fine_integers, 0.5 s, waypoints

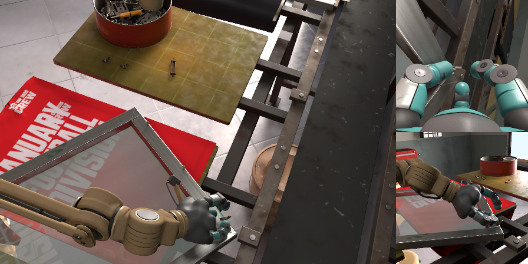R 807 -493 69, 85 9 -52, 46 -62 63, 29, tips 0 -25 120, 21 12 119, -21 12 119. Camera 542 -850 1001, 27 52 -81, 92 -39 6
80706,-49335,6941,22020,11277,12913,2886,0,-2515,11971,2125,1227,11937,-2148,1240,11926

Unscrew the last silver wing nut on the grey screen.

81057,-49348,7649,22623,9003,12633,1863,0,-1839,11816,1487,889,11749,-1522,910,11739
